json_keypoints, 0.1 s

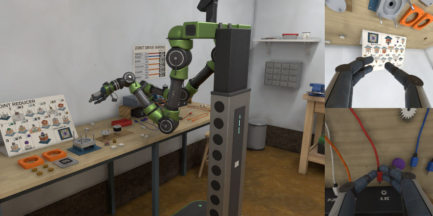R 661 -135 862, 0 -1 -100, -4 100 -1, 6, tips 0 -11 144, 12 10 146, -12 13 147. L 494 494 1091, 69 40 -60, -33 91 23, 25, tips 0 21 146, 12 -20 146, -12 -20 146. Base. Camera -892 1448 1443, 65 -72 -24, -75 -67 0
{"right": {"points": [660.7, -134.1, 982.3, 661.7, -147.9, 862.4, 660.7, -122.3, 862.2], "thumb": [0.0, -11.3, 144.2], "index": [11.5, 9.8, 146.0], "middle": [-11.5, 13.0, 146.8]}, "left": {"points": [410.8, 445.6, 1162.6, 486.3, 514.6, 1095.9, 501.1, 473.9, 1085.5], "thumb": [0.0, 21.5, 145.7], "index": [11.5, -20.1, 146.2], "middle": [-11.5, -20.3, 146.4]}, "base": [0.0, 0.0, 0.000]}

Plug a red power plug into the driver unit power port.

{"right": {"points": [664.0, -132.6, 973.6, 665.5, -143.2, 853.6, 664.8, -123.2, 853.5], "thumb": [0.0, -0.1, 138.7], "index": [11.5, -0.2, 141.7], "middle": [-11.5, 1.5, 142.4]}, "left": {"points": [410.1, 445.5, 1162.9, 485.5, 514.6, 1096.3, 500.4, 473.6, 1085.8], "thumb": [0.0, 21.7, 146.0], "index": [11.5, -20.7, 146.9], "middle": [-11.5, -20.5, 146.4]}}
